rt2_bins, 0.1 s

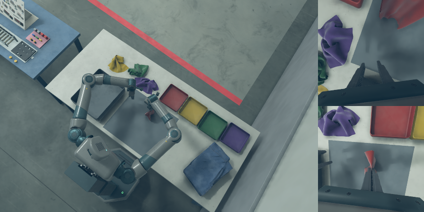R 639 -22 946, 0 4 -100, -6 -100 -4, 3. L 663 200 890, 0 0 -100, -86 -51 0, 46. Base. Camera 52 -410 2976, 30 16 -94, 59 -81 5

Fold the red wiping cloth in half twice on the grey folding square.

0 128 121 126 133 127 128 248 128 128 128 128 128 128 164 128 128 128
